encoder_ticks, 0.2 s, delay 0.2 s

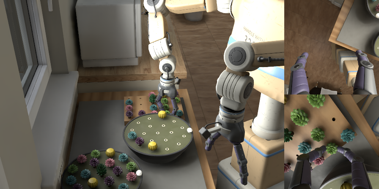R joints 77 54 -124 115 -50 -25 34, 250 -344 57, 1 0 -100, -34 94 0, 26, tips 0 -22 145, 0 21 146. L joints 117 24 -120 95 -69 23 -111, 419 233 299, 0 0 -100, 0 -100 0, 126, tips 0 75 146, 0 -74 147. Torso joints 630. Base. Camera 956 805 982, -39 -76 -53, -88 47 -2
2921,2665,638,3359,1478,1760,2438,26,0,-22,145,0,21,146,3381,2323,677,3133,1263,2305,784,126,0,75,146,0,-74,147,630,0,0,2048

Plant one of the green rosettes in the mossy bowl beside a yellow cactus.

2975,2690,653,3425,1410,1774,2488,11,0,3,134,0,-15,128,3381,2323,677,3134,1263,2305,784,126,0,75,146,0,-74,147,630,0,0,2048
